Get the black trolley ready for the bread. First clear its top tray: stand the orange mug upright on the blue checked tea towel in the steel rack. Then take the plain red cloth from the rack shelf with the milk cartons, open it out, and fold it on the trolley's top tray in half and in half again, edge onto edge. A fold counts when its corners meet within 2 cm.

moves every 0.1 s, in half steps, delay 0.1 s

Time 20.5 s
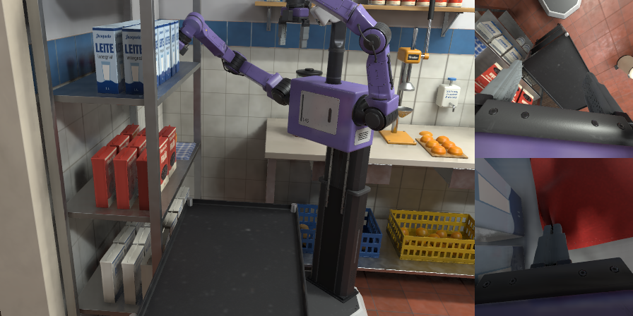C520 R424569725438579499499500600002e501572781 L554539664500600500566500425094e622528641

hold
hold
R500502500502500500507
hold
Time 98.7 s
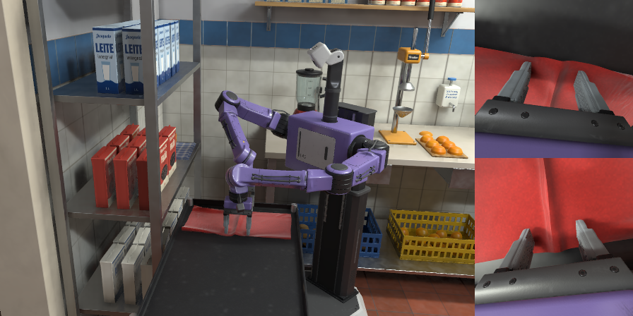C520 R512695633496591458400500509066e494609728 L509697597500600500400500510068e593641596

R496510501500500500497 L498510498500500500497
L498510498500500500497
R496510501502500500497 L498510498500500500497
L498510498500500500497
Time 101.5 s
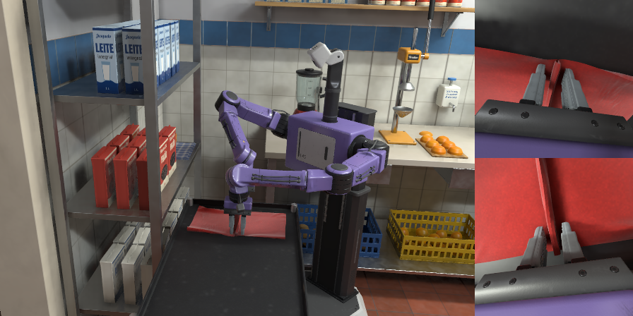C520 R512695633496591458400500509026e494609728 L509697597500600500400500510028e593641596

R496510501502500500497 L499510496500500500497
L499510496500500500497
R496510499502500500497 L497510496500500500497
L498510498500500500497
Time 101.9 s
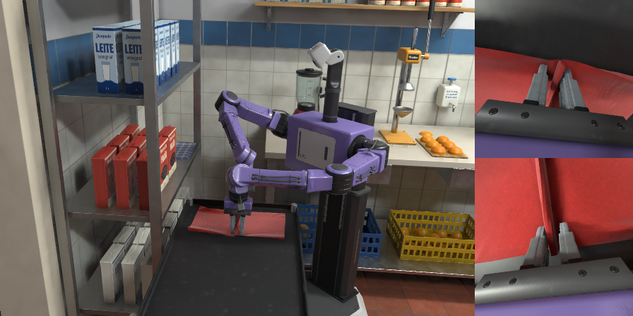C520 R512695633496591458400500509021e494609729 L509697597500600500400500510022e593641596

R498510498502500500497 L498510498500500500497
L498510498500500500497e500512500
R498510500502500500497 L497510496500500500497
L497510496502500500497
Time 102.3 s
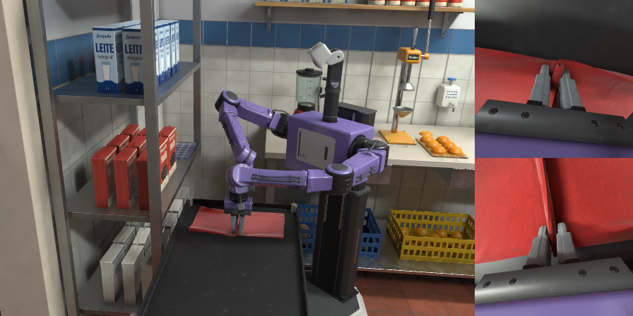C520 R512695633496591458400500509015e494609728 L509697597499600500400499510017e593641596

R498510500500502498497 L500510498500500500497
L500510498500500500497
R498510500502500500497 L500510498500500498497
L498510498502500498497
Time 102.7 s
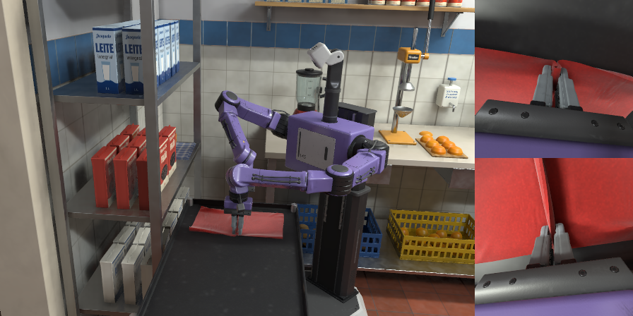C520 R512695633496590457400500509009e494610729 L509696597499600500400499510011e593642595

R498510498502500500500
L500510498500500500497
hold
hold
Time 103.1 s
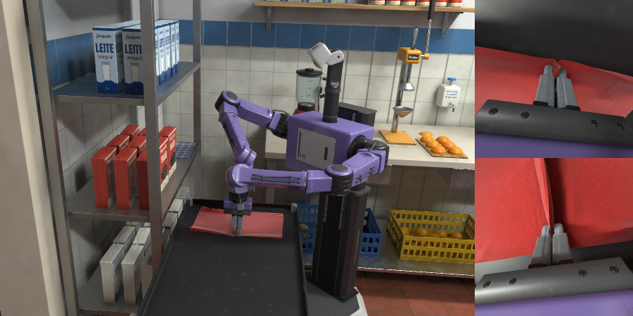C520 R512695633496590458400500509006e494609729 L509697597500600500400500510007e593642596

hold
R500488500 L502488498
R502462498 L504464497
R505430495 L507430495
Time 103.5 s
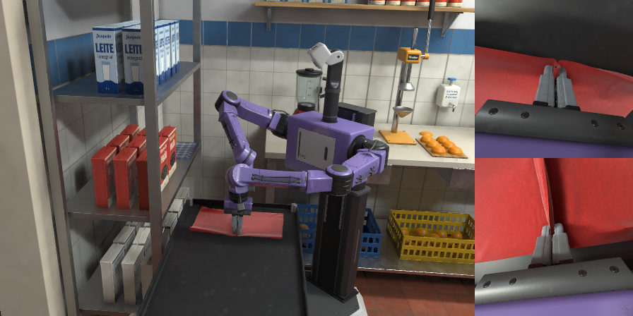C520 R512695633496591458400500509006e494609729 L509696597500600500400500510007e593642595

R512408498 L514408498
R522400498500500498500 L522398498500500498500
R528400497 L528400499
R537400493501500494500 L538398495501500494500
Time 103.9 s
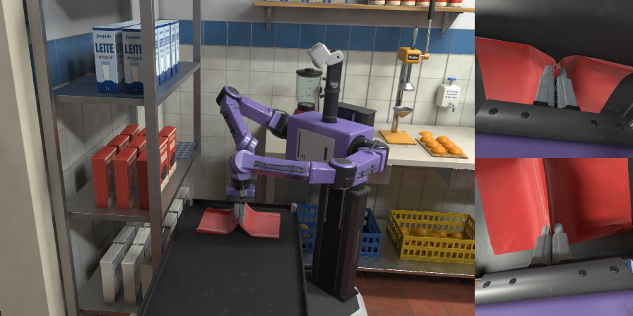C520 R514680632496591458400500509006e496604732 L511681596500600500400500510007e595633594

R548396493501500494500 L550398493501500492500
R562396493501500492500 L562396493500500490500
R572398493498500490500 L570398494498500490500
R584410491498500488500 L582408491498500488500
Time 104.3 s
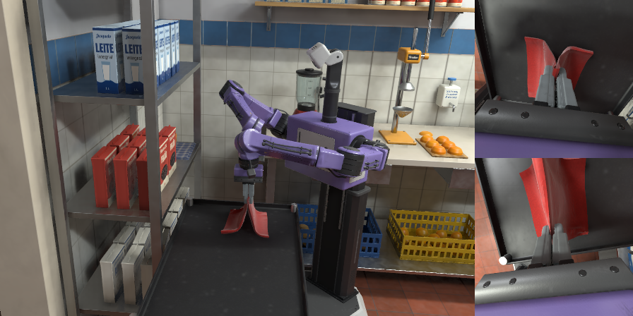C520 R522661631500591458401504510006e500597734 L520662595504600500401504510007e600622592

R594424491499500486500 L594422491499500486500
R606444489499498484500e528472475 L608444489501500484500
R616460489499498484500e527476469 L620460489501500482500
R624480490499500482500e526482463 L626480490498500480500
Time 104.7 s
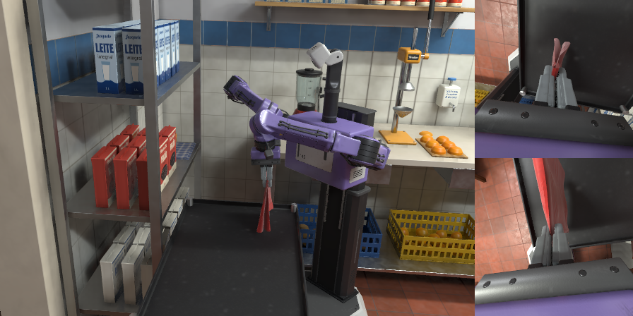C520 R539646629507590457401512509006e504592731 L536647594511599499401511510007e612611590

R626492492499500482500 L628492491498500480500
R625500492499500482500 L626502492499500482500
R620502491499500482500 L622504490499500482500e595476499
R606504491497500484500 L606504491499500484500e583472508
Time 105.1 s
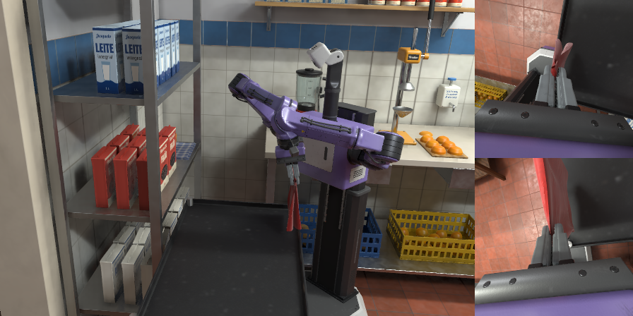C520 R562643628517589457403523509006e510589723 L559644592522597498403522510007e629607586

R582502493498500488500 L584502493499500486500e565472513
R548500497 L548500497e538484509
hold
hold
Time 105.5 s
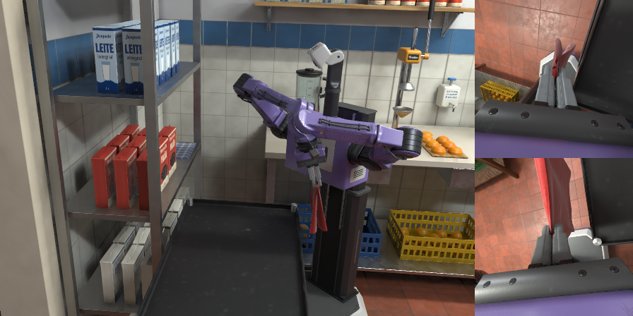C520 R579644626523587456405530509006e514588716 L576645591530595497405530509007e642603588

R496500501500498498500
hold
L502500500
hold
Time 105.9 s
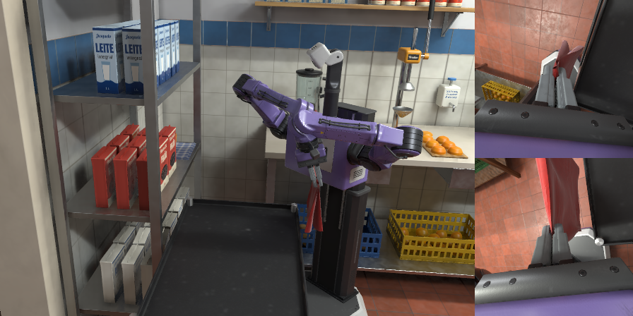C520 R579644626524587456405531509006e514588716 L576645591530595497405531510007e642603588

hold
hold
hold
hold
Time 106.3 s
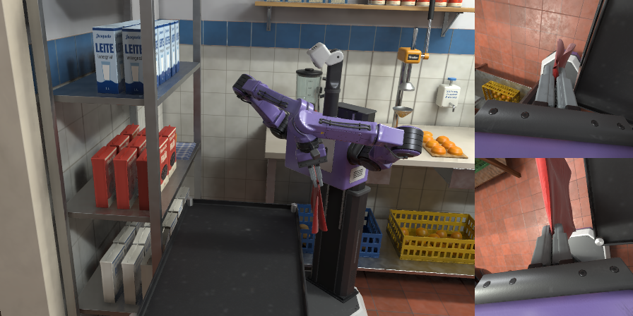C520 R579644626525587456405531508006e514588716 L576645591530595497405531510007e643603588

hold
hold
hold
hold
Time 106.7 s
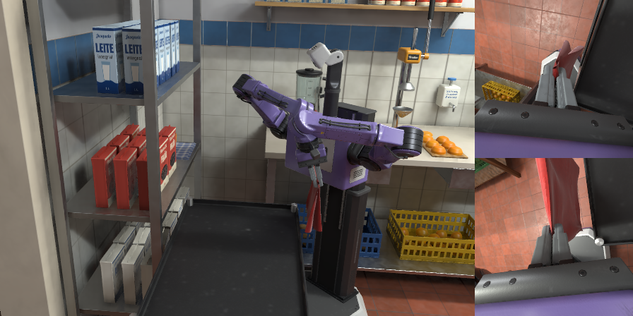C520 R579644626524587456405531508006e514588716 L576645591530595497405531509007e643603588

hold
hold
hold
hold
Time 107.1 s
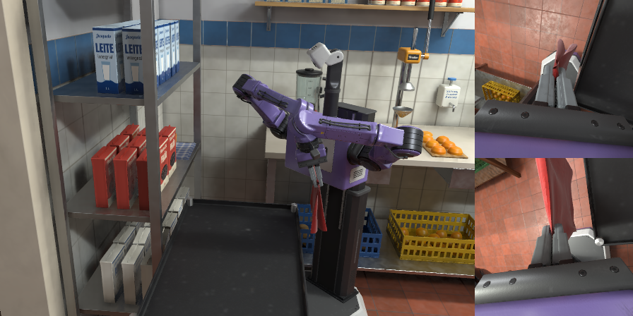C520 R579644626524587456405531508006e514588716 L576645591530595497405531509007e643603588

hold
hold
hold
hold
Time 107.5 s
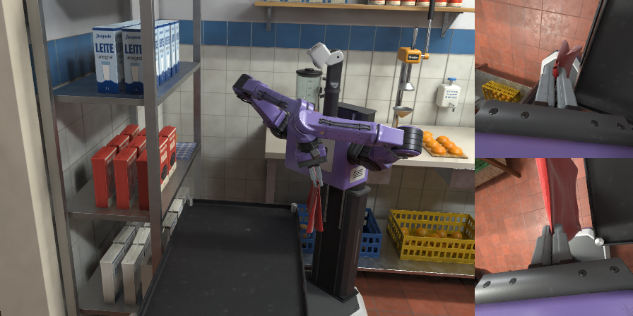C520 R579644626524587456405531508006e514588716 L576645591530595497405531509007e643603588

hold
hold
hold
hold
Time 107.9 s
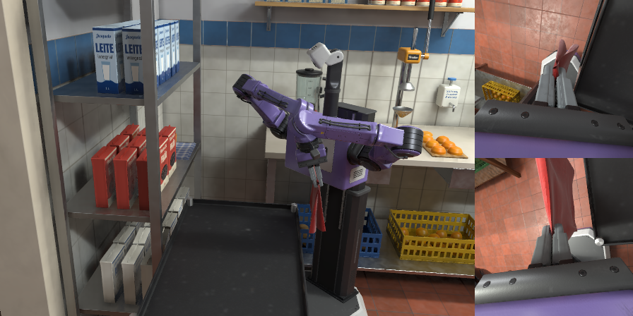C520 R579644626524587456405531508006e514588716 L576645591530595497405531509007e643603588

hold
hold
hold
hold
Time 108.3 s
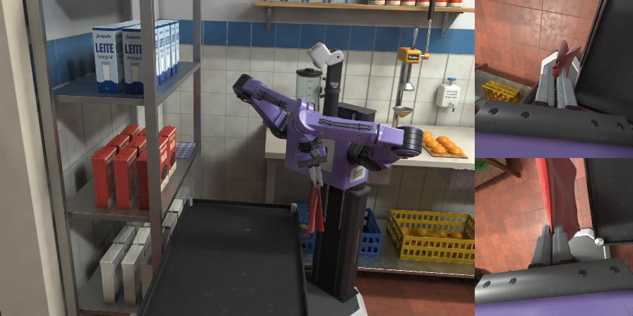C520 R579644626524587456405531508006e514588716 L576645591530595497405531509007e643603588

hold
hold
R500520500 L500520500
R500542500 L498542500
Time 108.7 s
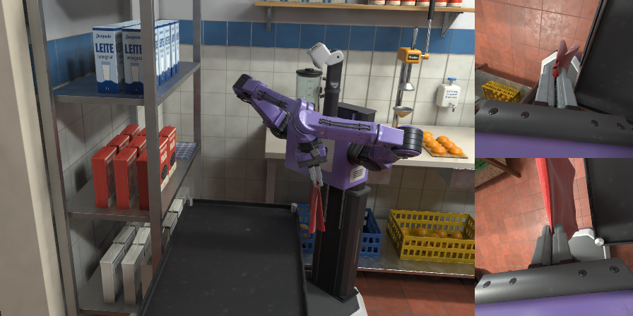C520 R579644626524587456405531508006e514588716 L576645591530595497405531509007e643603588

R492558501 L492558501
R480558502 L480558502
R456544504 L458544503
R434526506 L434526506
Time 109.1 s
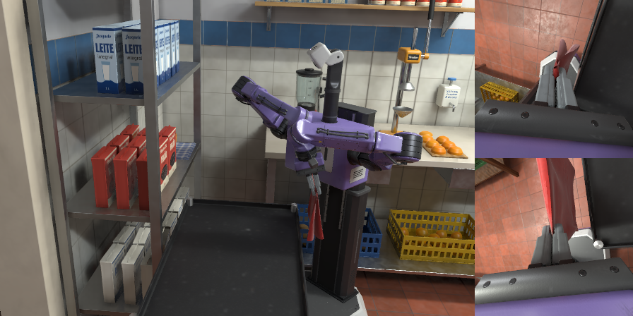C520 R578653626524587456405531509006e512591715 L575654591531595497405531509007e641608585

R420512506 L420512508
R416510509 L416508509
R418510507 L418510507
R420512506 L420512506
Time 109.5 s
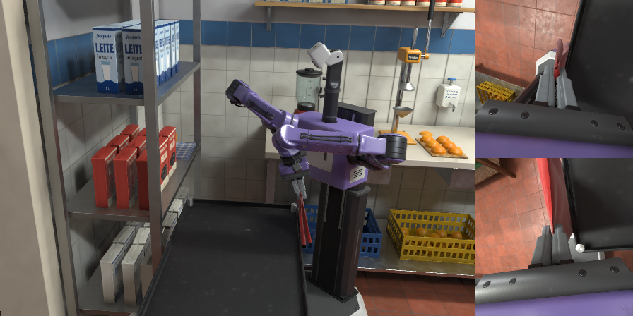C520 R564656627525586456405531508006e505595721 L561658592531595497405531510007e628608586

R419516504 L420518506
R420526506e475520533 L420524506
R422538506e477522529 L422536506
R424548508e476528525 L424546506
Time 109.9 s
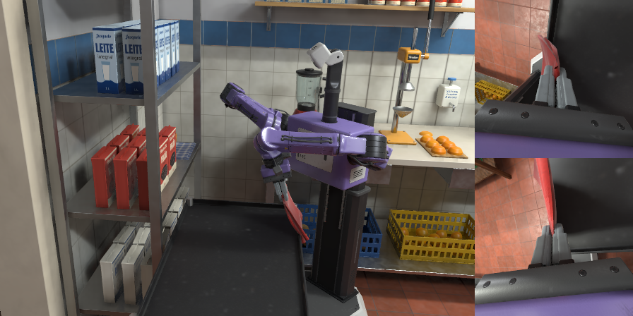C520 R549660628525586456405531508006e499600727 L547661593531595498405531509007e613610590

R428554505 L428556505
R434558506 L432560504
R442558504500502502500 L441558502
R450556505 L450556503
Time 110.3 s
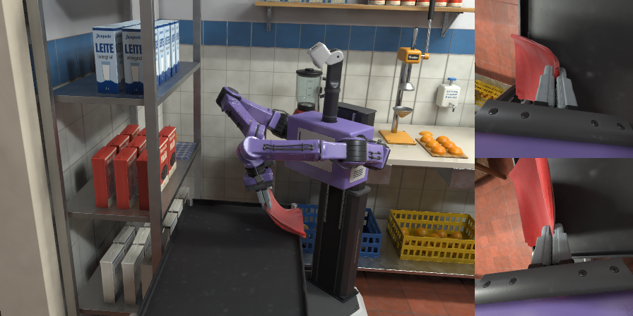C520 R536669629525586456405531508006e495606731 L533671594531595498405531509007e600616594

R456552504 L456552502
R460552503 L460552501
R460552503 L460552501
R460554503 L460554503
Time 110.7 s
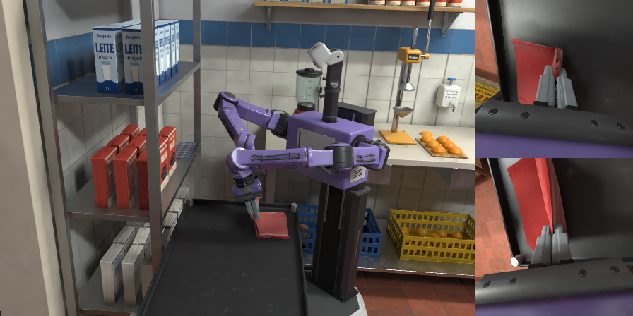C520 R527679630524587456405531509006e492611733 L524681595531595498405531509007e591623599

R462552503 L462552503
R466546502500500500511 L466546504500500500510
R476530502 L478530502
R486512502500500502514 L486512501500500502505
